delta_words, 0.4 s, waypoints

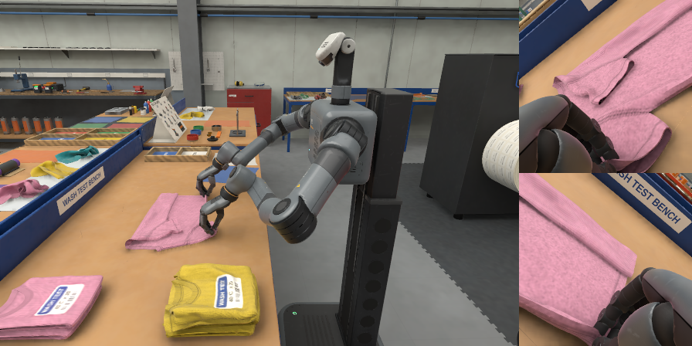R -232 585 1311, 1 100 0, -100 1 3, 0, tips 18 42 121, 25 58 124, 6 58 124, -13 54 121. L -161 580 1000, 1 100 1, 99 -1 13, 0, tips 16 -44 121, 24 -57 124, 6 -56 124, -13 -52 121. Base. Camera 606, 0 35 94, 100 -1 0

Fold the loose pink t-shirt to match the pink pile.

R left 7 up 22 away 1 tipright 2t503524488i499483493m500492496r500500500 L left 19 up 35 away 1 cw 2 tipright 2t505476488i499518492m500509496r500499500 B500500500
